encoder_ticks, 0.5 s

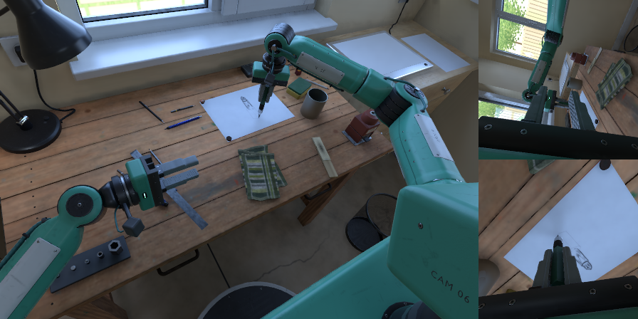R joints 84 40 -78 78 -96 98 -112, 693 -287 100, -1 0 -100, 51 86 -1, 14. L joints 43 57 -47 126 140 -36 31, 453 78 220, 0 -100 0, -9 0 -100, 33. Torso joints 483. Base. Camera 158 205 699, 46 -39 -80, -48 -87 14
3007,2505,1162,2939,955,3159,771,14,2541,2696,1516,3479,3641,1641,2398,33,483,0,0,2048

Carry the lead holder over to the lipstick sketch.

3007,2497,1161,2920,951,3152,761,0,2542,2696,1516,3478,3640,1641,2399,34,483,0,0,2048
